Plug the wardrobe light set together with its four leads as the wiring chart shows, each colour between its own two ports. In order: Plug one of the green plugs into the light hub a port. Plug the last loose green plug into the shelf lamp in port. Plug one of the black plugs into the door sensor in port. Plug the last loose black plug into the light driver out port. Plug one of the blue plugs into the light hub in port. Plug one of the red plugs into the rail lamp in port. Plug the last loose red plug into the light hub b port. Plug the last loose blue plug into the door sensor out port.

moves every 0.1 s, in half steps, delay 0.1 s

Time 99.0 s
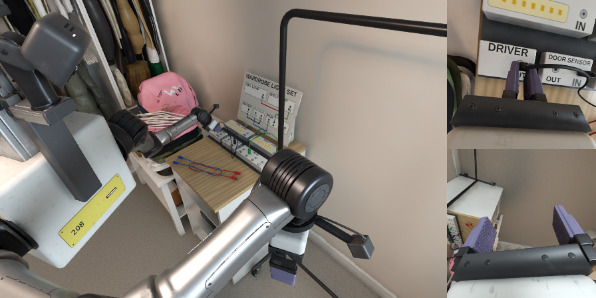C539 R514613313499600500460500408094e446594277 L465715563545582535561500421012e390672486

L500518500
L501510502
L501506504
L503506503
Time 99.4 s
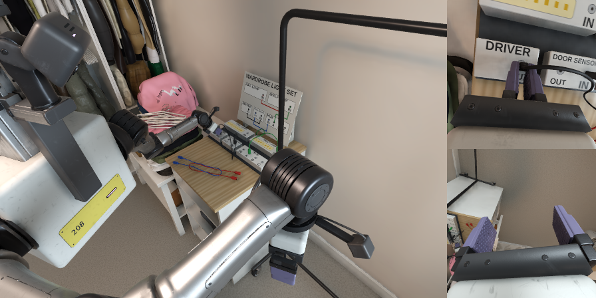C539 R514613313499600500460500408094e446594277 L465718564545582535561500421012e391673485

hold
L501506502
hold
hold
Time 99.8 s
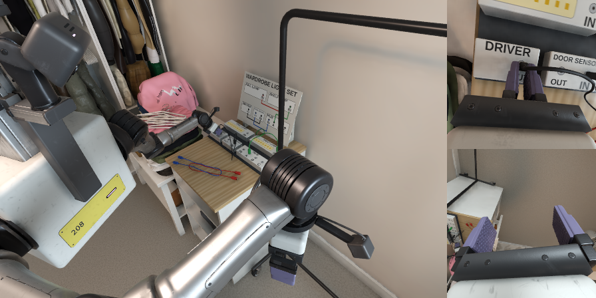C539 R514613313499600500460500408094e446594277 L465719564545582535561500421012e391673486

hold
L501508502
L501512502
L501516502
L501520502
L501516502
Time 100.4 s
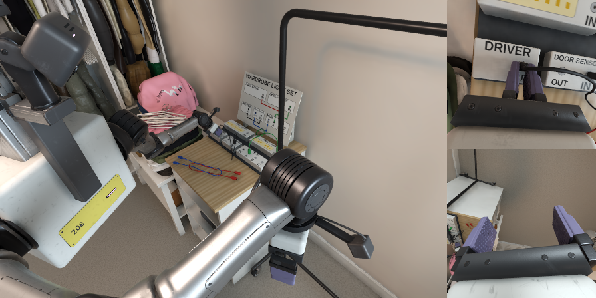C539 R514613313499600500460500408094e446594277 L465720564545582535561500421012e392674485

hold
L501506502
L501498502
hold
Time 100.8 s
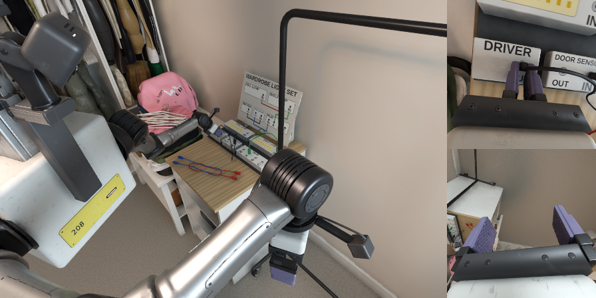C539 R514613313499600500460500408094e446594277 L465720564545582535561500421012e392674485

L501496502
hold
hold
L501496502500500500514
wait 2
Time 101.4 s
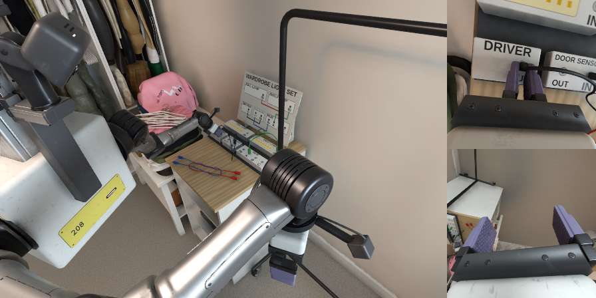C539 R514613313499600500460500408094e446594277 L465720564545583534561500421012e392673486

hold
hold
hold
hold
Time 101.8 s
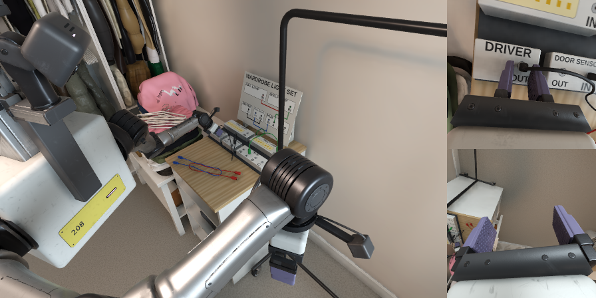C539 R514613313499600500460500408094e446594277 L465720564545583534561500421026e392673486

hold
L493494494
L484486487
L473468480501502502500
L465452477498504507500
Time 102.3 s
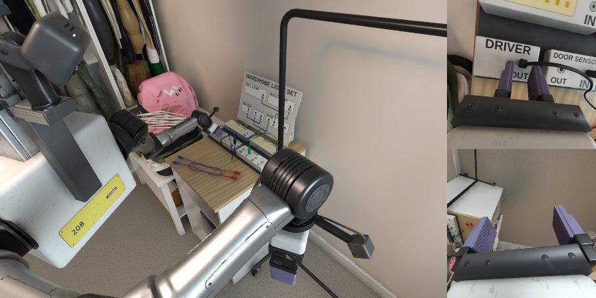C539 R514613313499600500460500408094e446594277 L464718563545582535561500421026e390673485

L463438476498508516500
L462436474498512522500
L465450470498516529500
L467470470497518531500
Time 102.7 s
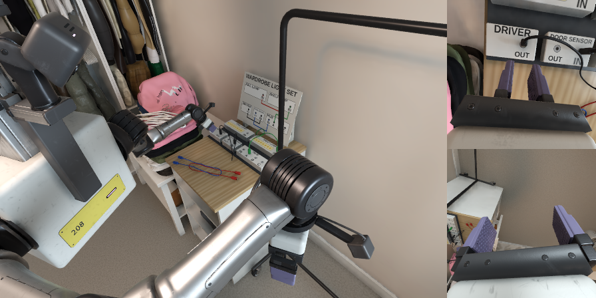C539 R514613313499600500460500408094e446594277 L456706557538587532556505417026e379668486

L469488469496520534500
L467500470496520536514
L467506470496518536500e492480512
L470506471496518534500e503500501
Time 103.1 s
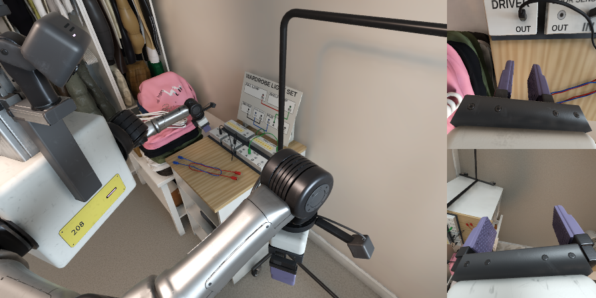C539 R514613313499600500460500408094e446594277 L449702550520595526542516410026e374661490

L471506470496518534500e501498502
L470506471498518535500e501496502
L468504474498518535500e502500499
L470504473496518534500e500494504
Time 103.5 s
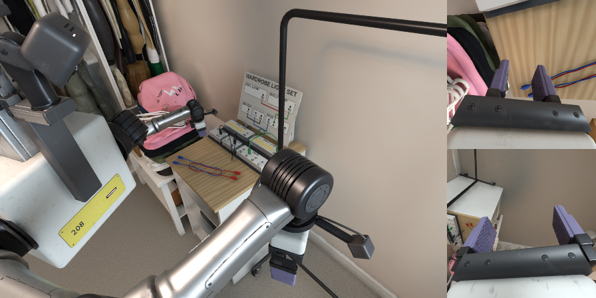C539 R514613313499600500460500408094e446594277 L442703544498597523524523406040e373660491

L470504473496518534500
L468502474498520535500
L468502474498520535500
L468502474496518534500
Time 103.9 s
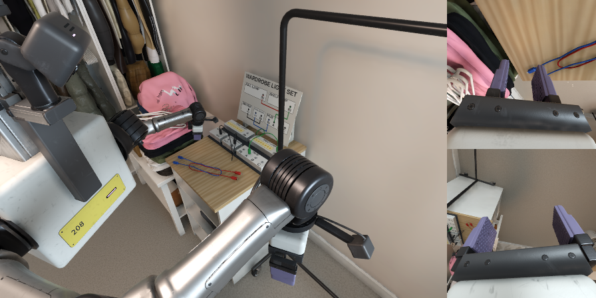C539 R514613313499600500460500408094e446594277 L436704538477595523504524403040e372657493

L468502474496516534500
L468502474496518534500
L470502471498518533500
L470500473498518533500
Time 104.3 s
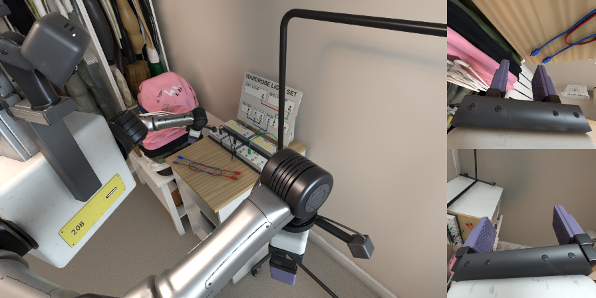C539 R514613313499600500460500408094e446594277 L429705532457587525485521403040e372651496

L471500475496518536500
L472500477496518536500
L473510480498518533500
L475524484496516529500
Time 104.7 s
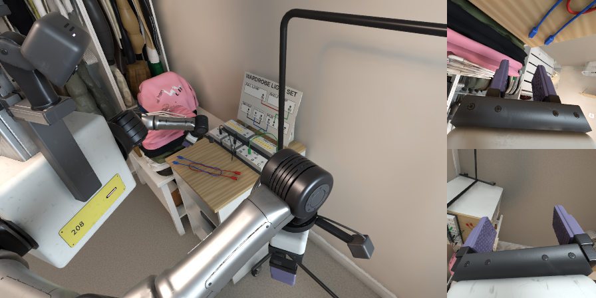C539 R514613313499600500460500408094e446594277 L422705527440573531467513406040e373647499

L477542491497514527500
L484556498499512524500
L490550502498510518500e533506509
L493534503500506511500e524500508
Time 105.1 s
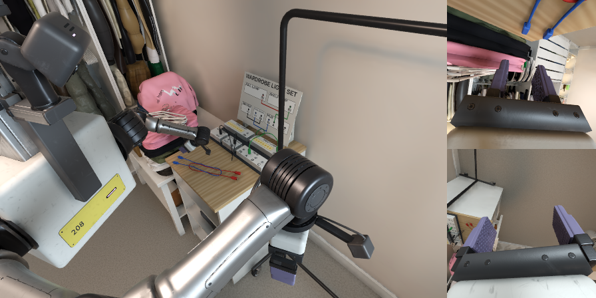C539 R514613313499600500460500408094e446594277 L417713525429560537456503410040e378647500

L495518504500502504500
hold
hold
hold
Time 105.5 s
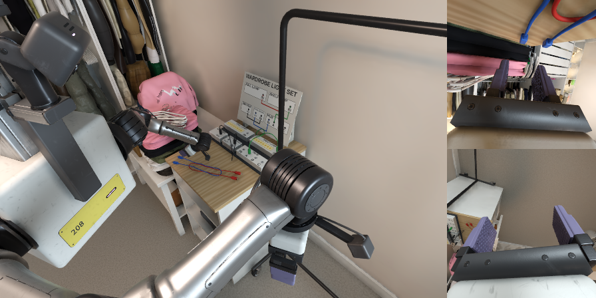C539 R514613313499600500460500408094e446594277 L416718525427557539453500412040e381647501

L493510505500500500481
L486520509
L479532512
L475538514
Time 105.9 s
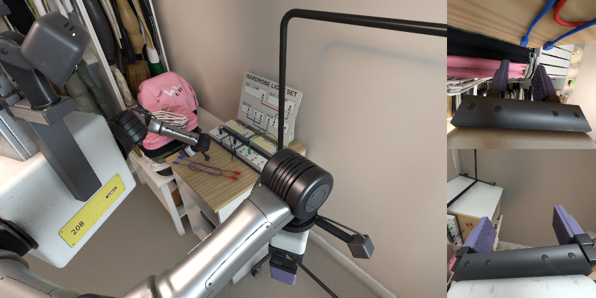C539 R514613313499600500460500408094e446594277 L415720526427557539453500412034e381648501

L475536512
L478530510
L484522508
L488516507
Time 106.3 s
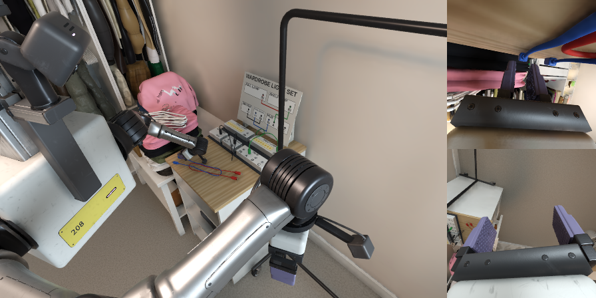C539 R514613313499600500460500408094e446594277 L410728529427557539453500412021e380650499

L490510506
L493508505
hold
L498502501
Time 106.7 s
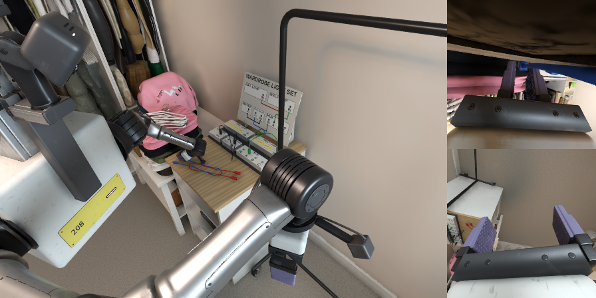C539 R514613313499600500460500408094e446594277 L407730530427557539453500412021e380651499

L498502501500500500479
hold
hold
hold
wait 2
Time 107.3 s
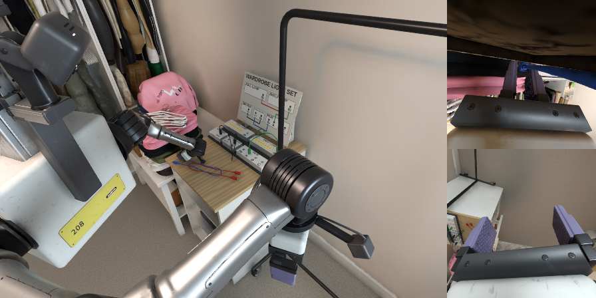C539 R514613313499600500460500408094e446594277 L408730530427557539453500412013e380651499

hold
hold
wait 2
L499486496500496496500
L499468496501494491500
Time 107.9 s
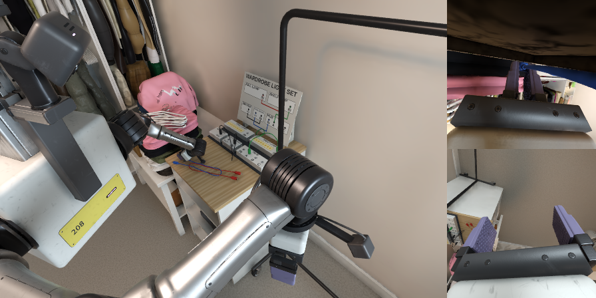C539 R514613313499600500460500408094e446594277 L407730530427557539453500412012e380651499

L502444499503490486500
L507428502506486481500
L515428499506484476500
L522436496505482473500
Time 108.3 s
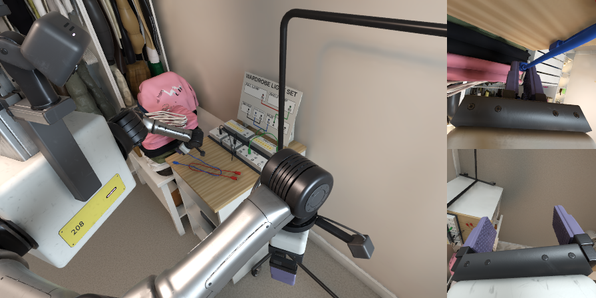C539 R514613313499600500460500408094e446594277 L409718530432565534461508408012e373645499

L536450495506480472500
L547462495508480469500
L553470493508480469500
L553474493506478470500
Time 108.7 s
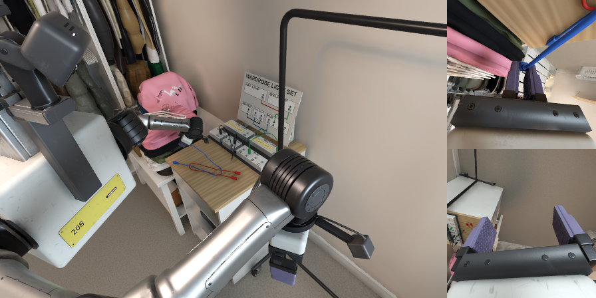C539 R514613313499600500460500408094e446594277 L417707529444577529478520404012e368644498

L554472495506478470500
L554470496507480467500
L554470495507480467500
L555472494508480469500
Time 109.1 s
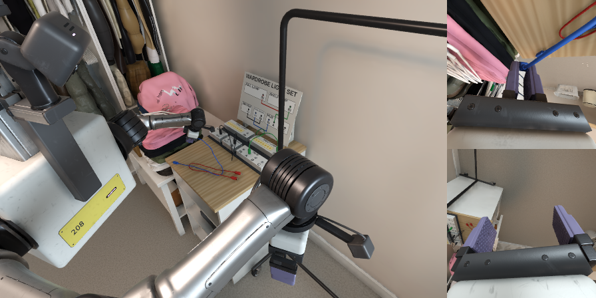C539 R514613313499600500460500408094e446594277 L429701528459588525499527404012e369649496

L557472493508480469500
L555470494507480467500
L554470496507480467500
L556472496508480469500
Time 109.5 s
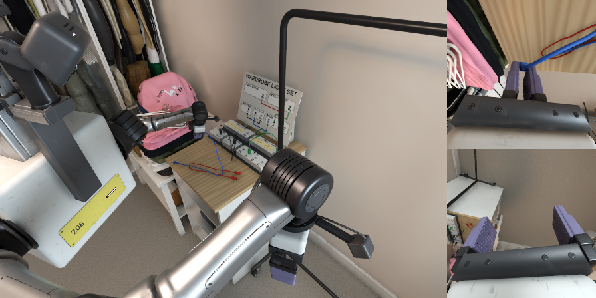C539 R514613313499600500460500408094e446594277 L441694526477594525521530407012e372655493

L564480495506480470500
L570488493506480470500
L575496495508478469500
L580502495507480467500
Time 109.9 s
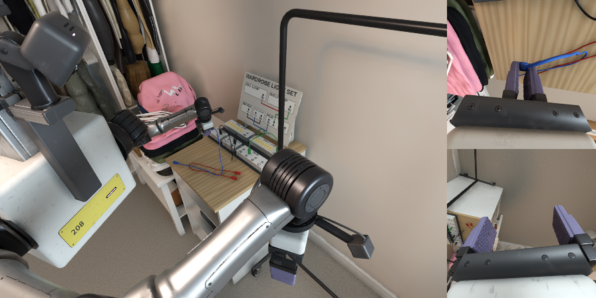C539 R514613313499600500460500408094e446594277 L455691525494596527541527413012e379662492

L586506495507480467500
L588508496507480467500
L590508494508480469500
L589506492508480469500
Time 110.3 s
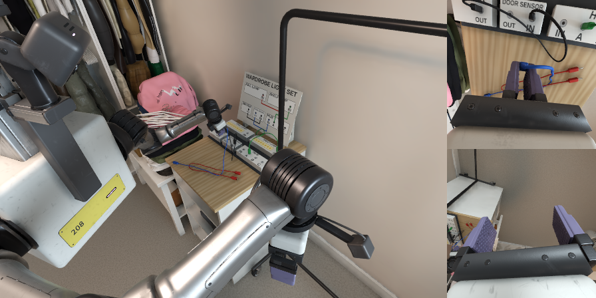C539 R514613313499600500460500408094e446594277 L473692524513594532560519422012e390670488

L586504491507480467500
L583508492508480469500
L569520495507482474500
L552534497506486476500
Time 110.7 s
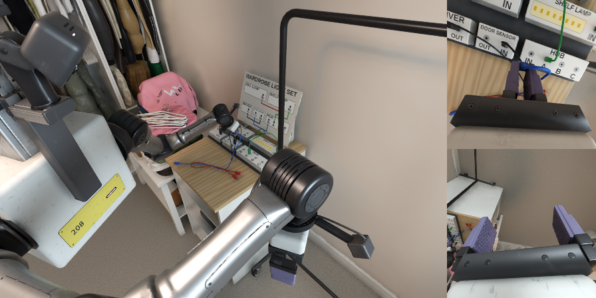C539 R514613313499600500460500408094e446594277 L492694523527587540574508433012e402676484

L529550497504490483500
L511560496502494489500
L501552497502496493500
L497534499
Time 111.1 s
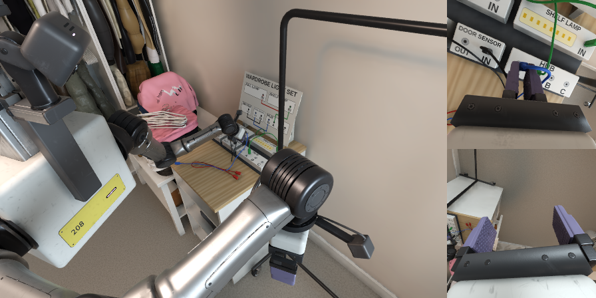C539 R514613313499600500460500408094e446594277 L498704522534583545579500438012e406682477

L497518499
L500506500500500500500
hold
hold
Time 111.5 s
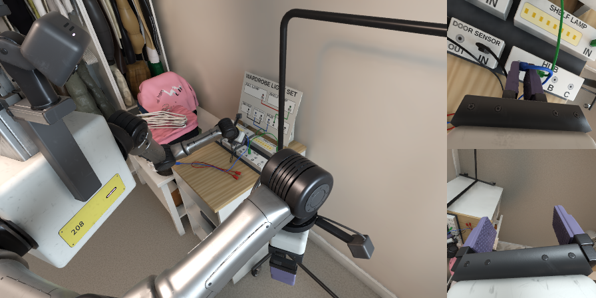C539 R514613313499600500460500408094e446594277 L498708522535582545579500439012e405684475

L498516501e494500500
L497534499e494504496
L497544499
L499542496
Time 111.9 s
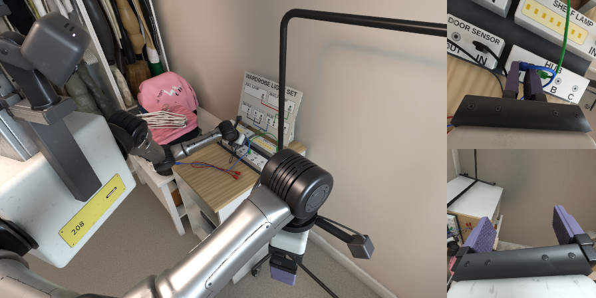C539 R514613313499600500460500408094e446594277 L497712522534582545579500439012e404684474

L499530498
L500516500
L501508502
L501504504
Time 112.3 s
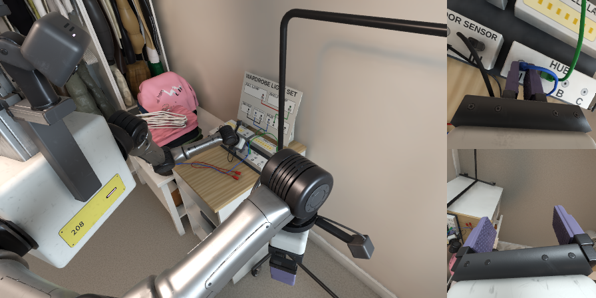C539 R514613313499600500460500408094e446594277 L497718522535582545579500439012e404685472

L501504502
L501504504
L501504502
L500506500
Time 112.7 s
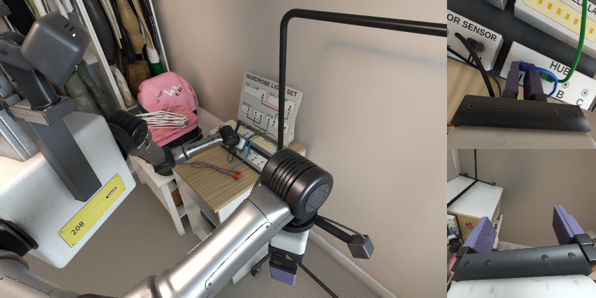C539 R514613313499600500460500408094e446594277 L497718522535582545579500439012e405685472

hold
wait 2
L500508500
L500512500
L500516500
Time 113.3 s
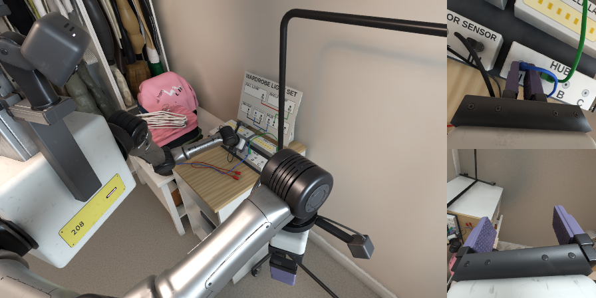C539 R514613313499600500460500408094e446594277 L497719522535582545579500439012e405686472

L500520500
hold
hold
L500504500
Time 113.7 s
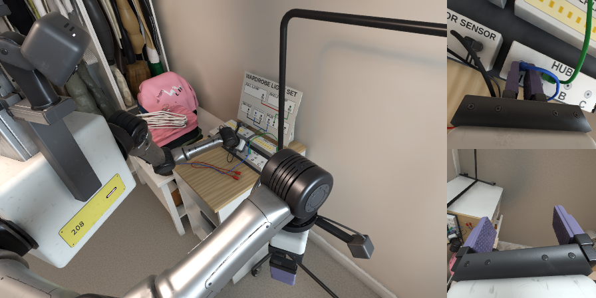C539 R514613313499600500460500408094e446594277 L497720522535582546579500439012e405686472

L500498500
hold
L500496500
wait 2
L500496500500500500514
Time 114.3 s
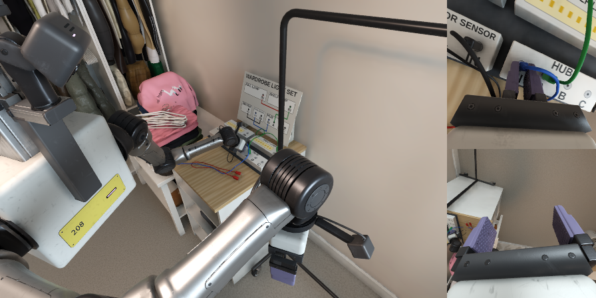C539 R514613313499600500460500408094e446594277 L497720522534583545579500439012e405686472

hold
hold
hold
hold
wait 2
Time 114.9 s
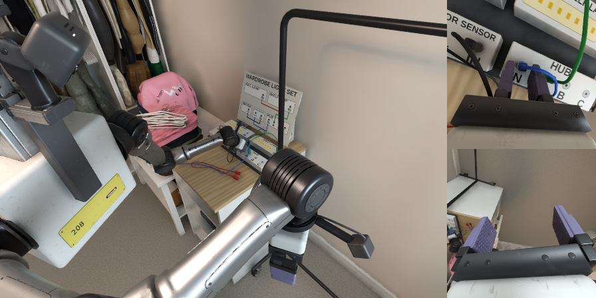C539 R514613313499600500460500408094e446594277 L498719522535582545579500439026e405686472

hold
L500502500
hold
hold
L495494493
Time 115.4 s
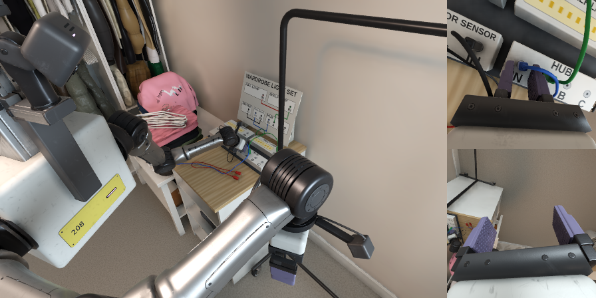C539 R514613313499600500460500408094e446594277 L497720522534582545579500439026e405686472

L488486485
L480470476497498499500
L475452469493494498500
L474438465484488498500
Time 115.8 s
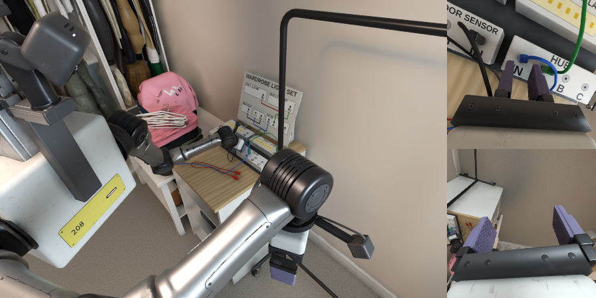C539 R514613313499600500460500408094e446594277 L495716519534583545580500439026e402686471

L475434467478484498500
L482446469473480497500
L487466471471480496500e514506492
L490484474468478495500
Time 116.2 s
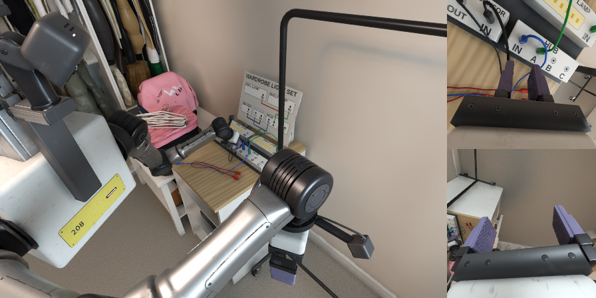C539 R514613313499600500460500408094e446594277 L490703512532588536586490450026e401687469

L491496478469478497514
L493500477469478497500
L493500477469478497500
L493500477469478497500
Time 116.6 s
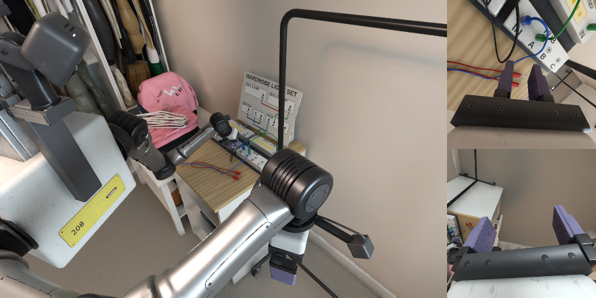C539 R514613313499600500460500408094e446594277 L488701506530593520592477468031e405690466

L493500477469478497500
L493502477469478497500
L493502477469478497500e508506486
L493500477469478497500e489498504
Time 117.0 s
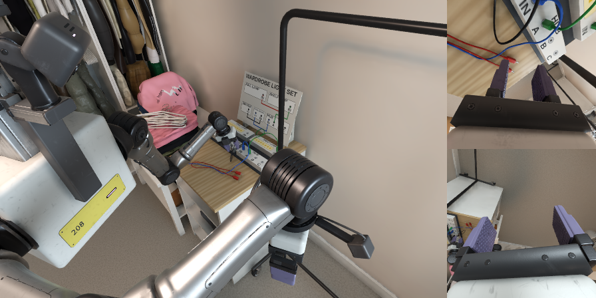C539 R514613313499600500460500408094e446594277 L486702501531595502595469490040e410693460

L494500479469478497500e478494515
L494500479468478495500e474492516
L494498479470478494500e473492514
L494498479471478496500e471492513
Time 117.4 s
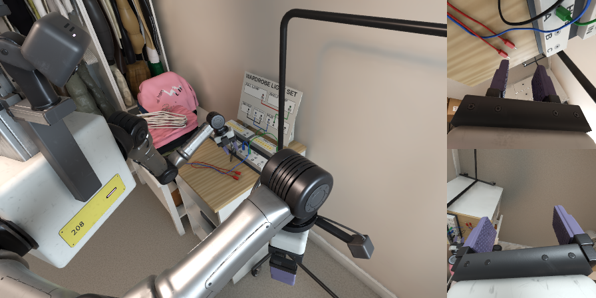C539 R514613313499600500460500408094e446594277 L485702496535593486593467514040e406692462

L494498479469480497500e471492513
L494498479468480495500e468492512
L496496478468478495500e475496501
L496498478469478497500e476498499
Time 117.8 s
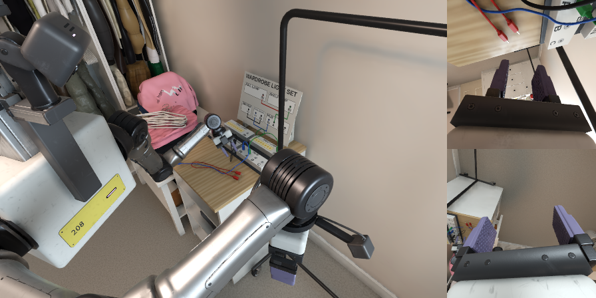C539 R514613313499600500460500408094e446594277 L484701492541587471588470536040e400690465

L497498480469478497500e480502493
L495498481468478495500
L497496480470478494500
L496500478471478496500
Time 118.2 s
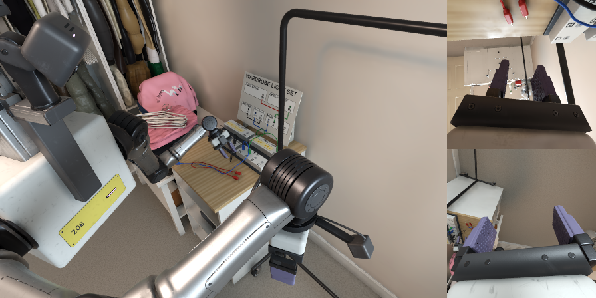C539 R514613313499600500460500408094e446594277 L483701488549577459580479556040e396691462

L495506482471480496500
L495524487473482495500
L496542489475484497500
L499560492480486497500
